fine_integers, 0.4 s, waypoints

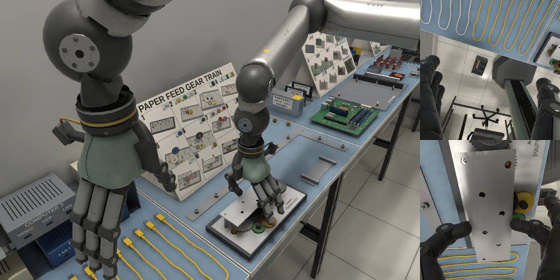R 449 10 870, -1 4 -100, -98 22 2, 48, tips 0 -33 130, 23 78 145, 0 33 133, -23 78 145. L 474 341 1120, 0 0 -100, 0 -100 0, 126, tips 0 76 145, 23 -74 147, 0 -74 147, -23 -74 147. Base. Camera 233 533 1426, 44 -71 -55, -87 -49 -5
44874,960,87003,-19564,24420,603,4779,0,-3258,12993,2303,7759,14487,0,3291,13308,-2303,7809,14531,47405,34130,111970,31397,5,-32,12610,0,7574,14486,2303,-7408,14653,0,-7408,14653,-2303,-7408,14653,0,0,0

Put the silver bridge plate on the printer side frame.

44843,900,86776,-19564,24421,600,3310,0,-2445,12673,2303,7768,14480,0,1894,12812,-2303,7800,14538,47408,34139,111966,31407,4,-38,12610,0,7575,14486,2303,-7410,14652,0,-7410,14652,-2303,-7410,14652,-1,-2,-3
